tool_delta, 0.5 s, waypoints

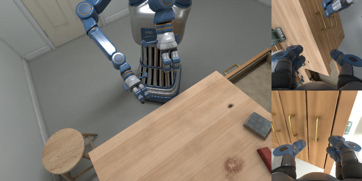R -39 628 341, 49 35 -80, 18 -94 -30, 49, tips 0 -36 116, 15 35 118, -16 35 118. L 73 453 387, 9 81 -57, -13 58 80, 60, tips 0 42 116, 15 -40 118, -15 -40 118. Camera 705, -9 85 52, 99 11 0

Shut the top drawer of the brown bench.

R501500474500501500510t500495500i500505499m500505500 L500500500500500500500t500500501i500500500m500501500
